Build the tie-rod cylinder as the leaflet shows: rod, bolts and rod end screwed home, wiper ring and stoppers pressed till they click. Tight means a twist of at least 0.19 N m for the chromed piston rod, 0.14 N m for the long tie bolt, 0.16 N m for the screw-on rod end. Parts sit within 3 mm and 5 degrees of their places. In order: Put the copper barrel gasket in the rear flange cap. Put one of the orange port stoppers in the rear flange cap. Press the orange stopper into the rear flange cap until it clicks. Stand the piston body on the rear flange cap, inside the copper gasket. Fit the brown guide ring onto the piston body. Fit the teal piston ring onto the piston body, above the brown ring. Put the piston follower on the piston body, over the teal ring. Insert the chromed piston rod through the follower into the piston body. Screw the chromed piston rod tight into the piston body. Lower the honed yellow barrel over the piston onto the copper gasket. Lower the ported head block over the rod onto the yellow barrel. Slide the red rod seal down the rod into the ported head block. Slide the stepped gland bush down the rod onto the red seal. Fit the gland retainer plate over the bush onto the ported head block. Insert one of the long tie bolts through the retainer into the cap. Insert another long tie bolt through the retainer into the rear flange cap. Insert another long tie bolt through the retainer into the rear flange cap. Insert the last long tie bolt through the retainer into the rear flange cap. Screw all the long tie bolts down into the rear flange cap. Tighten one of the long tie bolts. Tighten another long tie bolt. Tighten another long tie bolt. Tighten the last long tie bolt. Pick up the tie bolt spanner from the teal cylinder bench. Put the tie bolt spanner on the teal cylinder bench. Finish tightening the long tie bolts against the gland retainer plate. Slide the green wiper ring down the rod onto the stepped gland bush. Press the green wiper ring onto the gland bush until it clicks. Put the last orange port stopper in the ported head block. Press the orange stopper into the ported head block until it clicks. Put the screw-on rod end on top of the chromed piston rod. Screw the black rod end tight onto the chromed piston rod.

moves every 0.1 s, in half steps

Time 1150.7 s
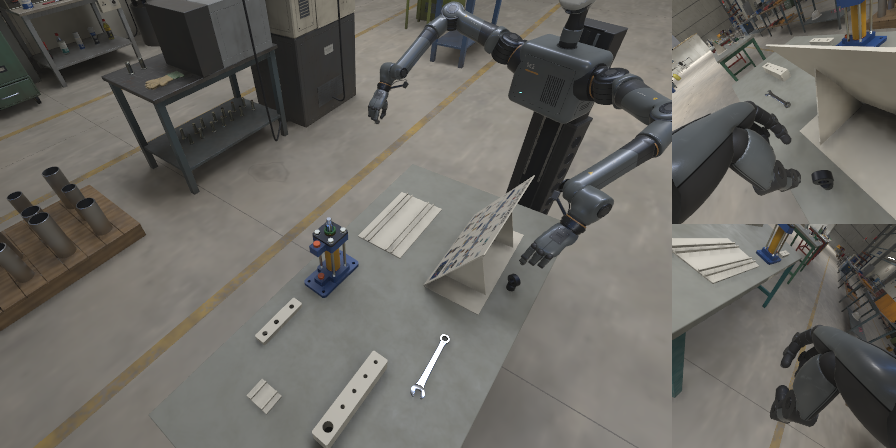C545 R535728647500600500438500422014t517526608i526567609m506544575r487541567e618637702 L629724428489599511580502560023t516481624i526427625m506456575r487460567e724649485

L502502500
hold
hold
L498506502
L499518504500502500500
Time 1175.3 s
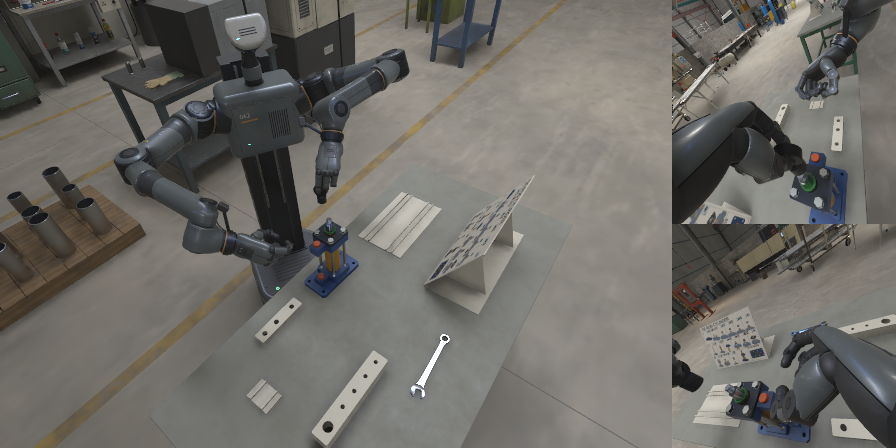C545 R450689423556547568571516431014t517526608i526567609m506544575r487541567e343655471 L477674459485599495501505600000t516460622i524448623m506455563r486458556e537630561

R498498502 B505500507
hold
hold
hold
hold
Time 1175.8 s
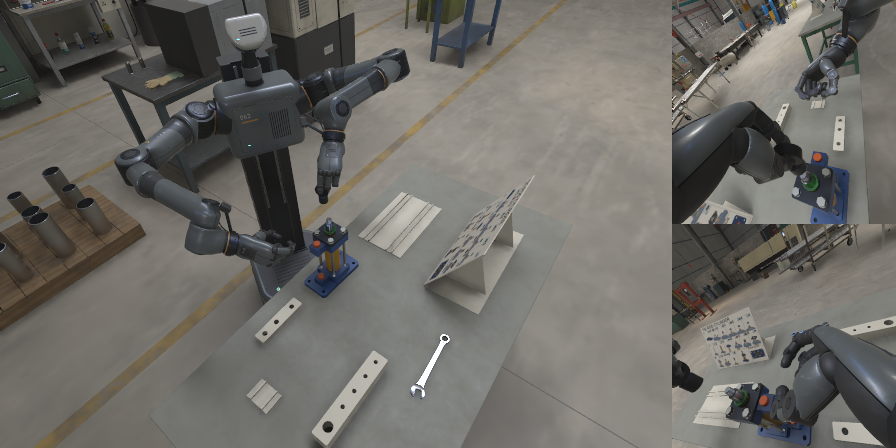C545 R451689423556547569571516432014t517526608i526567609m506544575r487541567e344655470 L478674459485599495501505600000t516460622i524448623m506455563r486458556e538630561

hold
hold
hold
hold
hold
Rt500499502i500502503
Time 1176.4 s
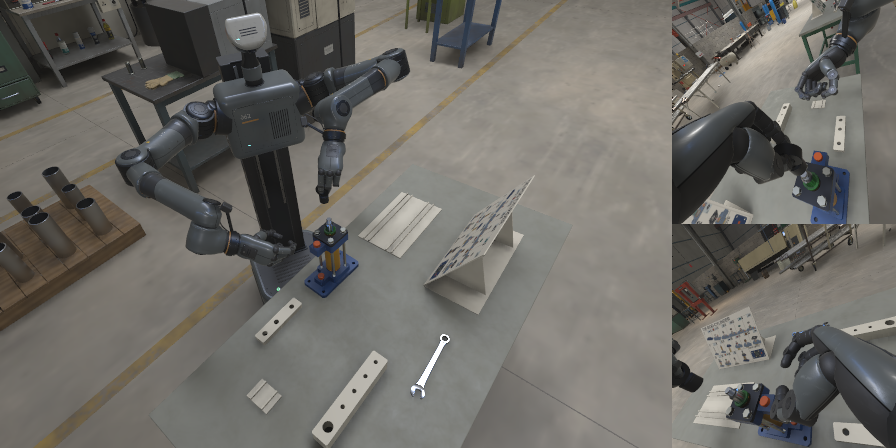C545 R452689423555547569571516432014t517526608i526567609m506544575r487541567e345655469 L478674459485599495501505600000t516460622i524448623m506455563r486458556e538630561

Rt500492509i501511511
Rt500478515i502526515
Rt500470513i502529511
Rt500471505i502523503
Ri501512499
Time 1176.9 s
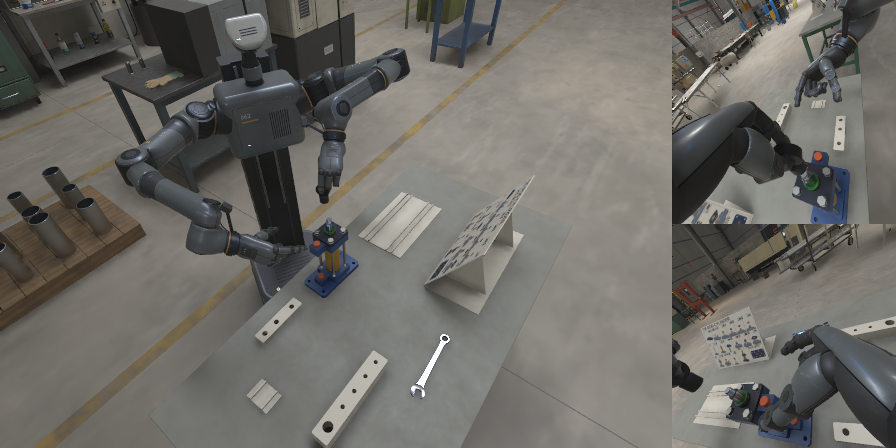C545 R452689423555547569571516432059t517496624i528599625m506544575r487541567e345655469 L478674459485599495501505600000t516460622i524448623m506455563r486458556e538630561

Rt500491498i500506499
hold
Ri500501500
Rt500501500i500499500
R512504512498500500500t500506502i499494501 L503508495
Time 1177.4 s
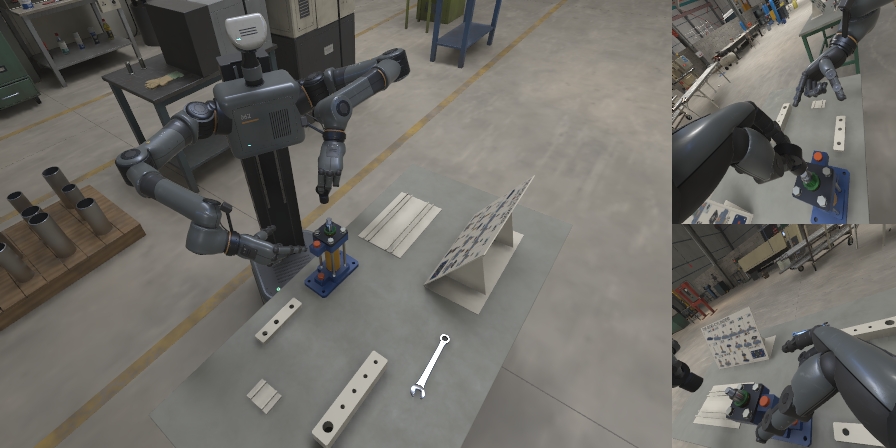C545 R452689423555547569571516432069t517488622i529604624m506544575r487541567e345655469 L478674459485599495501505600000t516460622i524448623m506455563r486458556e538630561

R530512527496498503500t500511502i499489501 L506524489
R542518537496498503500t500515501i498486500 L508534486
R549520541496500503500t500513500i499488500 L508538488500500502500
R549520543494500503500t500509500i499488500 L505538493
R549520543493498503500t500510500i499487500e517490495 L501534496
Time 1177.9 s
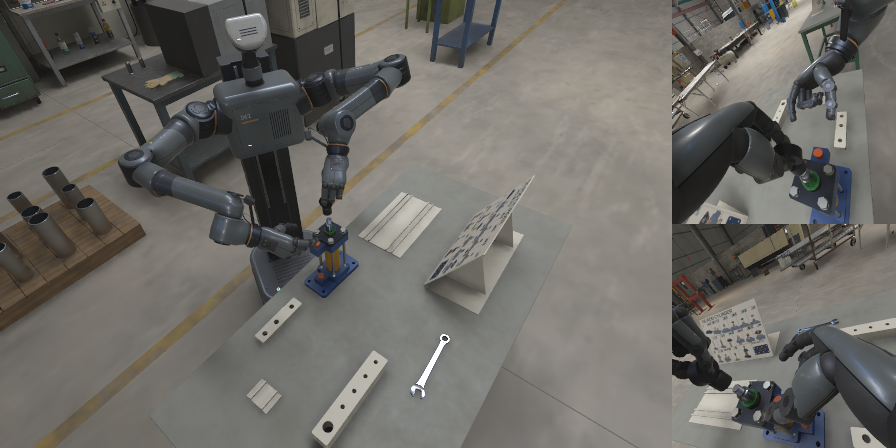C545 R464695434553552567572515432042t517506624i527584625m506544575r487541567e347655469 L480684456484599496501505600000t516460622i524448623m506455563r486458556e539634559

R545518540494498503500t500513500i499488500e523486491 L500522500
R539516535496498503500t500505500i500498500
R525510524498500502500t500497500i500499500 L500500500
R508502511t500500499i500498500 L500496500
Rt500502500
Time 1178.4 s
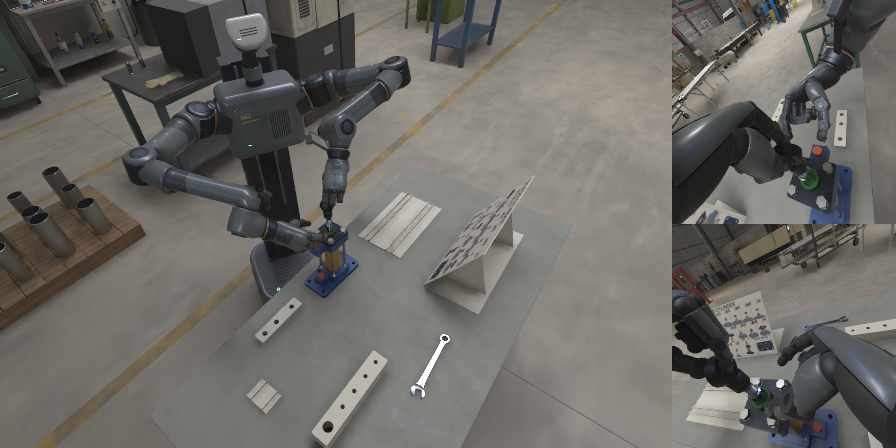C545 R471698440551554567572515432032t517512624i526576625m506544575r487541567e351653467 L480686456484599495501505600000t516460622i524448623m506455563r486458556e539635558

R498500500t500504500
Rt500505500
Rt500506499i499494499r500500499 L502500500
Rt500501500i500499500r500499500 L502504498
Rt500501500i500501500 L502506498
